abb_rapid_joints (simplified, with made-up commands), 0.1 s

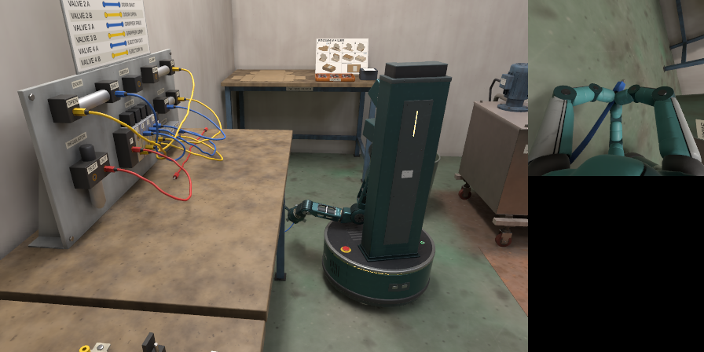R joints -74 6 95 -30 -65 135, 356 338 192, 81 -21 -55, 4 -91 41, 3, tips 0 -11 137, 6 4 134, -9 5 137. Torso joints 31. Base. Camera -1447 740 1290, 90 -11 -42, -12 -99 -2
MoveAbsJ [-74.0,6.2,95.2,-30.0,-64.9,135.1], v10, fine, tool0;
g_MoveTo 2.6;
Set_thumb [0.0,-11.3,136.9];
Set_index [6.1,3.5,134.1];
Set_middle [-9.0,5.2,137.3];
Set_torso [31.3];
Set_base [0.0,0.0,0.0];

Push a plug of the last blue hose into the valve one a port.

MoveAbsJ [-74.4,5.6,95.6,-32.1,-64.3,134.1], v100, fine, tool0;
g_MoveTo 0.0;
Set_thumb [0.0,-8.3,133.6];
Set_index [4.3,1.9,133.0];
Set_middle [-2.5,1.0,132.9];
